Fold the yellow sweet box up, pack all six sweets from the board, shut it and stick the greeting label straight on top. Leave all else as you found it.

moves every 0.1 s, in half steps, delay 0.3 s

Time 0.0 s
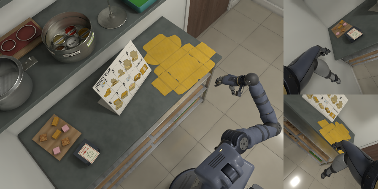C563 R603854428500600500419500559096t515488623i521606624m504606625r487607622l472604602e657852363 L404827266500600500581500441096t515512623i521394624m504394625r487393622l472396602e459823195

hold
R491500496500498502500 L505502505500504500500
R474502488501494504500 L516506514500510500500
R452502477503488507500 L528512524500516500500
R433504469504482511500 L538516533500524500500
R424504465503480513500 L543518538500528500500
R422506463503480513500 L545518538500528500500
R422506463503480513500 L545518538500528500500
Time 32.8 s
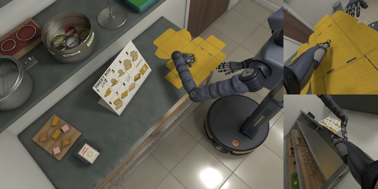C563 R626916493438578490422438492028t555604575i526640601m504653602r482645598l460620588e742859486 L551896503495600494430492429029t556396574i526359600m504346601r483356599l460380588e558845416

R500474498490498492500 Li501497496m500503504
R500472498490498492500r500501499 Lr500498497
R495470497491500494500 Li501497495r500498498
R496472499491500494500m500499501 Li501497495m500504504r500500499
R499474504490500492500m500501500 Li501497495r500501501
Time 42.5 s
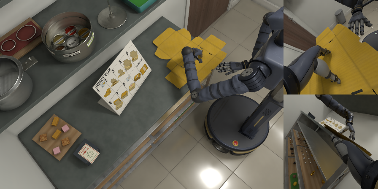C563 R625918493436576492424435490027t555604575i526641601m505650606r482645597l461620588e699849559 L571890509500600500428500430096t515512623i520399626m504394625r487393622l472395602e561849417

L500510500
L500510500m500500501
L500510500i501494498
Li501493498
L500510498i501495498
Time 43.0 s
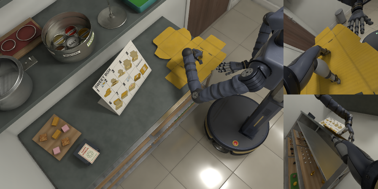C563 R626918493436576492424435490027t555604575i526641601m505650606r482645597l461620588e699849559 L572892509501600501428501430096t515512623i520399626m504394624r487393622l472395602e562850416

Li500498499m499499501
R500500502 Li500501500
R502496502 L500512498
R501492504497500497500 Lm499499501
R503486505495498495500 L500514498
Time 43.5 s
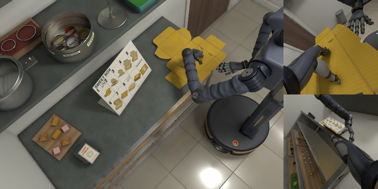C563 R626918493436576492424435490027t555604575i526641601m505650606r482645597l461620588e699849559 L572892509501600502428502430096t515513623i521393624m504394625r487393622l472395602e562850416

R503480505493498492500
R503476505493498492500e502478519 L500514500495500503500t500499500
R503476505493498494500 Lm499498501
R502476502491498492500
R502474502490500492500
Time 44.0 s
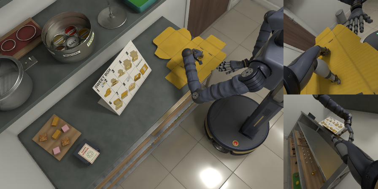C563 R627915494439579489422438492027t555604575i526641601m505650606r483644598l461620588e700845562 L572892509501600502428502430096t515513623i521395624m504394625r487393622l472395602e562850416

R497472503491500492500r499502498
R497474503491500492500r498503497
R495474503491500492500r498504496
R495472503491500492500 Lm500500501
R493472505490500492500 L501514496m500501501
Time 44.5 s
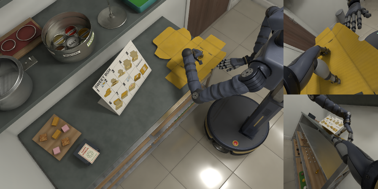C563 R628908494446582482417444496027t555604575i526641601m505650606r483642600l461620588e703840566 L572892509501600502428502430096t515512623i521395624m504393625r487393622l472395602e562850416

R493474505490500492500
R491474506491500492500 Lt500499500m501502501
R491472506491500492500r498507492
R490472508491500492500r498507491 Lt500498500
R490474510491500492500r498508490 Lm501503501
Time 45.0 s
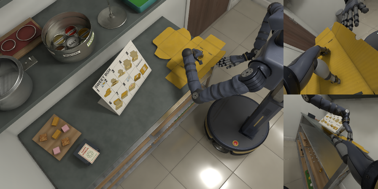C563 R627902494453584474412452501027t555604575i526641601m505650606r483641602l461620588e704834569 L572892509501600503429502430096t515512623i521395624m503392625r487393622l472395602e562850416

R487474512490500492500 Lt501497500
R487474514490500492500r498508489 Lt501496501m502504501
R487476514491500492500
R485476513491500492500r498508488 Lm502505501
R485478515490502490500r498509488 Lm502505502
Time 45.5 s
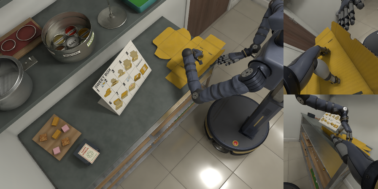C563 R626896495460585466409459505027t555604575i526641601m505650606r483642602l461621588e705828572 L572892509501600502429502430096t515510622i521395624m503391625r487393622l472395602e562850416

R482478517490502490500r499509487 Lm502506502
R482480519490500492500r498508487
R482482519490500492500r498508488 Lm502507502
R481484521490502490500r497507488
R479486520488502489500r497507488
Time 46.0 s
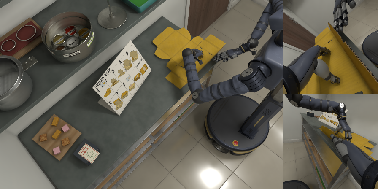C563 R623890498469585458405469508027t555604575i526641600m505650606r483644599l461621588e703821575 L572892509500600502429502430096t515509623i521395624m503391625r487393622l472395602e562850416

R482490519490502490500r497506489 Lm503507502
R486492516493502492500r497503493 Lm503508502
R492496510497502495500r496505489
R494500507r496505489
Rr496503492 Lm503509501
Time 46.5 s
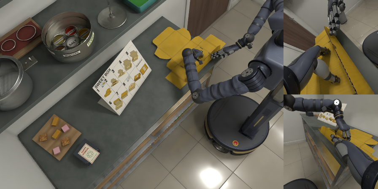C563 R620887501477583449403479510027t555604575i526641600m505650606r483646596l461621588e701815578 L572892509500600502429502430096t516509623i521395624m503392625r487393622l472395602e562850416

Rr496503494
Rr496503495
Rr495504496 Lm502509502
Rr495503497
Rr496502499
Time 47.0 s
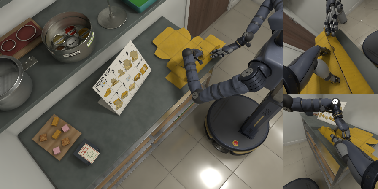C563 R620886502478583448402481511027t555604575i526641600m505650606r483647589l461621588e700814578 L572892509500600502429502430096t516510623i521395624m505393625r487393622l472395602e562850416

Rr496502499
Rr496501500 Lm501509502
Rr497501500
hold
Rr497500500
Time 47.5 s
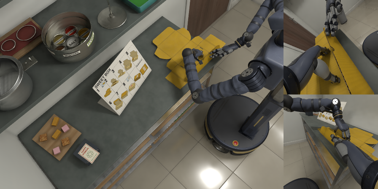C563 R620886502478583449403480511027t555604575i526641600m505650606r482649590l461621588e700814578 L572892509500600502429502430096t516509623i521395624m505393625r487393622l472395602e562850416

Rr497500500
Rr497500501l500499500
Rr497499501
Rr498498503
Ri500503497r498496505l499504495
hold
Ri500501499r498496505
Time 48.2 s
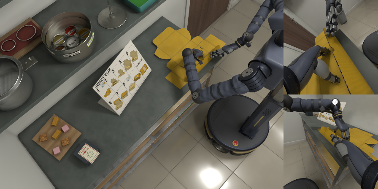C563 R619886502477583449403480511027t555604575i526641600m505650606r482648594l461618591e701814578 L572892509501600502429502430096t516509623i521395624m504394625r487393622l472395602e562850416

Ri500500499
Rr497499501 Lm501509503
Rr497498502
Ri500499500
Ri501503496 Lt500498500
